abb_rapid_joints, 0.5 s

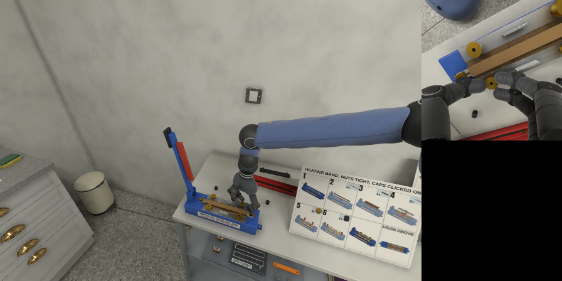R joints 96 25 -110 108 -72 0 122, 689 -45 84, 0 0 -100, 63 77 0, 11, tips 0 -20 159, 15 14 160, -15 14 161. Torso joints 726. Camera 146 11 763, 83 14 -54, 16 -99 0
MoveAbsJ [96.2,24.9,-109.6,108.4,-72.3,-0.4,121.9], vmax, fine, tool0;
g_MoveTo 11.2;
Set_thumb [0.0,-20.0,158.7];
Set_index [15.2,13.7,160.4];
Set_middle [-15.2,13.6,160.9];
Set_torso [725.9];

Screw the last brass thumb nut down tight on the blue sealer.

MoveAbsJ [94.2,25.4,-107.0,108.2,-74.6,-1.4,153.0], vmax, fine, tool0;
g_MoveTo 0.0;
Set_thumb [0.0,-13.8,155.5];
Set_index [15.2,7.3,156.7];
Set_middle [-15.2,6.0,156.8];
Set_torso [727.1];
